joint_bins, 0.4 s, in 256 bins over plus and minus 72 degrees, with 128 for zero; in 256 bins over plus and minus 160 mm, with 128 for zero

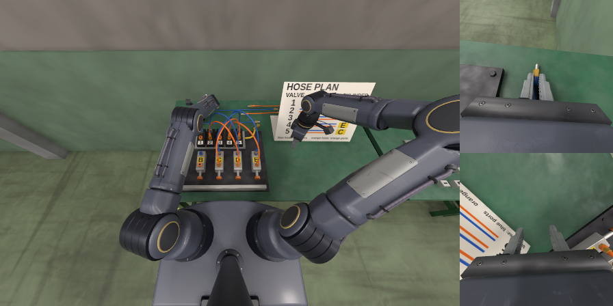R joints 34 31 34 102 -47 63 -29, 441 -311 120, -6 -7 -100, -79 62 0, 49. L joints -12 86 -19 39 -51 79 -59, 654 264 17, -1 77 -64, 100 2 0, 10. Torso joints 568. Base. Head 0 60. Camera 41 -1 715, 50 0 -87, 0 -100 0

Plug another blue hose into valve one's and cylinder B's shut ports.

114 136 128 114 126 143 128 113 127 125 128 129 129 130 127 1 128 128 128 128 128 128
